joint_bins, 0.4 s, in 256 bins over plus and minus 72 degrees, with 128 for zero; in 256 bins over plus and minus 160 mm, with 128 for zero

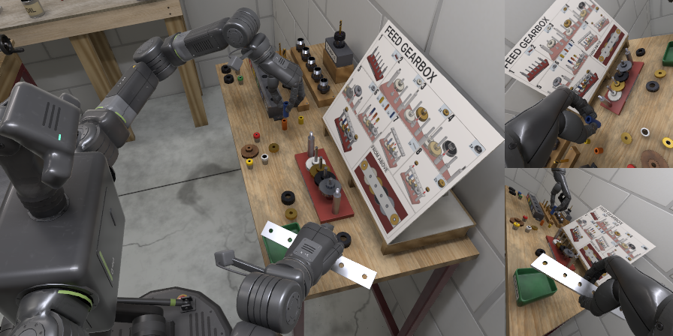R joints 106 59 -82 118 -96 43 -162, 508 -106 138, 25 28 -93, 62 69 37, 26, tips 15 25 124, 24 67 126, 6 67 125, -10 43 56, -22 42 51. L joints 110 64 -75 96 94 -77 6, 537 309 157, -1 0 -100, -88 47 1, 6, tips 15 -35 124, 24 -54 126, 6 -57 125, -10 -42 56, -22 -42 51. Torso joints 185. Base. Camera 404 -448 782, 2 67 -74, 98 -14 -10

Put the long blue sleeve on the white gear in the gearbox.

128 128 128 128 128 128 128 30 128 128 128 128 128 128 128 128 128 128 128 128 128 128 128 130 114 124 122 125 131 134 0 128 128 128 128 128 128 128 128 128 128 128 128 128 128 128 128 128 128 128
